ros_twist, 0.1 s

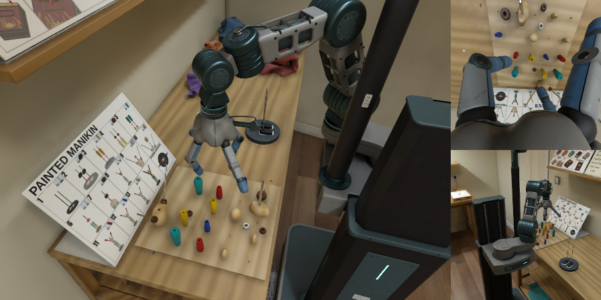R -158 481 211, 0 0 -100, -76 65 0, 79, tips 0 -49 158, 124 0 139, 0 49 158, -124 0 138. Base. Camera -670 307 758, 70 20 -68, 28 -96 0

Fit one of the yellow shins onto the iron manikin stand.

twist: {linear: {x: -0.013, y: 0.003, z: -0.003}, angular: {x: -0.01, y: 0.00, z: 0.05}}
gripper: {position: 0.079}
thumb: {thumb_x: 0.000, thumb_y: 0.000, thumb_z: 0.000}
index: {index_x: 0.000, index_y: 0.000, index_z: 0.000}
middle: {middle_x: 0.000, middle_y: 0.000, middle_z: 0.000}
ring: {ring_x: 0.000, ring_y: 0.000, ring_z: 0.000}
cmd_vel: {linear: {x: 0.000, y: 0.000}, angular: {z: 0.00}}
